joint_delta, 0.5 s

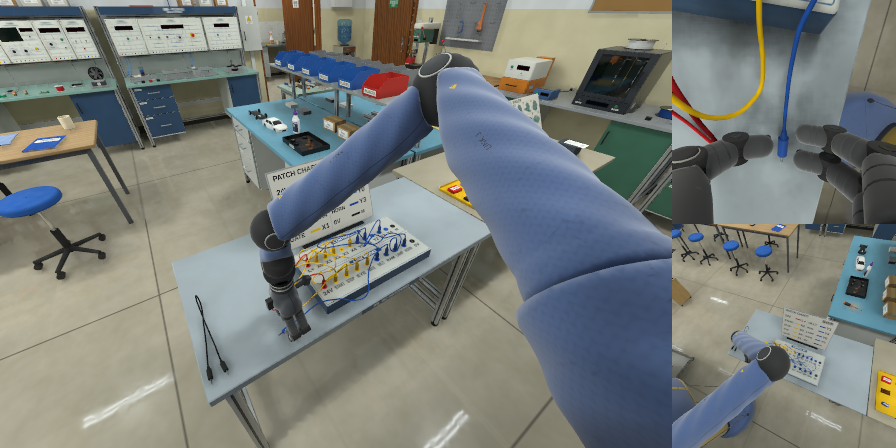R joints 103 13 -127 115 -54 -2 -18, 606 11 22, 0 0 -100, -91 -42 0, 21, tips 0 -23 158, 15 21 160, -15 21 160. Torso joints 723. Base. Head -13 38. Camera 142 -23 751, 76 -17 -62, -22 -97 0

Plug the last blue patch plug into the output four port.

R487498495493504486495501i500500500m500501500
